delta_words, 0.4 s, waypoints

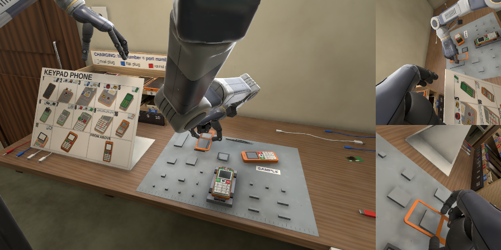R 68 434 652, 0 100 0, -96 0 28, 28, tips 16 18 107, 16 77 108, 7 45 64, -10 42 58, -22 41 53. L -254 142 675, 0 100 0, -99 0 -14, 96, tips 15 12 123, 21 -106 124, 4 -106 125, -13 -107 122, -28 -104 102. Base. Camera 1294, 0 49 87, 100 -1 0

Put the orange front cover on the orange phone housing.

R right 18 up 15 near 76 tipaway 0 close 15t500504499i501495499m500500500r500501500l501499501 L right 0 tipaway 0 B500500500
